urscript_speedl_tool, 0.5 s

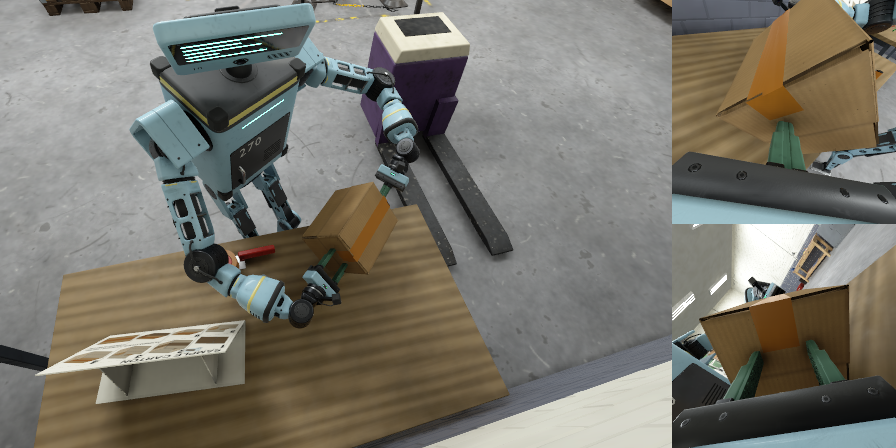R 57 942 462, 51 3 86, 60 70 -38, 59. L 204 940 693, -47 53 -71, -84 0 55, 0. Base. Camera 1115, 5 84 53, 100 -5 0

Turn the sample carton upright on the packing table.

speedl(in_tool([-0.011, 0.011, 0.002, 0.03, 0.04, 0.70]), a=5) # right
rq_move(119) # right
speedl(in_tool([-0.012, -0.001, 0.008, 0.00, 0.00, 0.00]), a=5) # left
rq_move(255) # left
set_base([0.000, 0.000, 0.000])
